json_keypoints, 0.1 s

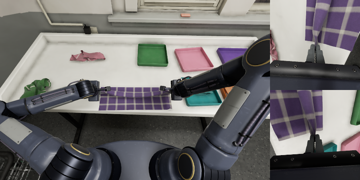R 482 -227 79, 50 0 -87, 87 1 50, 2. L 476 226 78, 49 0 -87, -87 -2 -49, 3. Base. Head 0 56. Camera 46 1 746, 56 0 -83, 0 -100 0
{"right": {"points": [422.2, -226.8, 183.5, 472.2, -226.6, 73.8, 491.6, -226.4, 85.0]}, "left": {"points": [416.4, 225.2, 182.4, 465.9, 225.3, 72.5, 485.5, 225.7, 83.7]}, "base": [0.0, 0.0, 0.000], "head": [0.001, 0.979]}

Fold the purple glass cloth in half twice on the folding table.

{"right": {"points": [419.8, -226.7, 184.7, 470.6, -226.5, 75.4, 489.1, -226.3, 86.1]}, "left": {"points": [414.0, 225.4, 183.4, 464.6, 225.5, 74.1, 482.6, 225.8, 84.5]}, "base": [-0.2, 0.0, 0.000], "head": [0.000, 0.979]}
